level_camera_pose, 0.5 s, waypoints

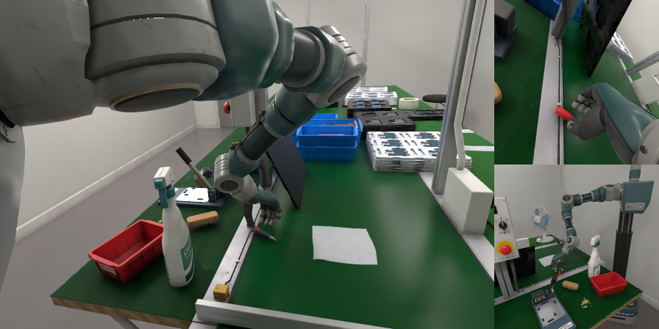R -1 454 710, 0 100 -1, 68 0 74, 29, tips 15 25 124, 21 69 126, 4 69 125, -13 69 122, -28 71 109. Camera 485, -3 36 93, 100 7 0
R500614428500600499568500574029t500500500i500500500m500500500r500500500l500500500

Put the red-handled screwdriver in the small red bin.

R500615427500600499568500574029
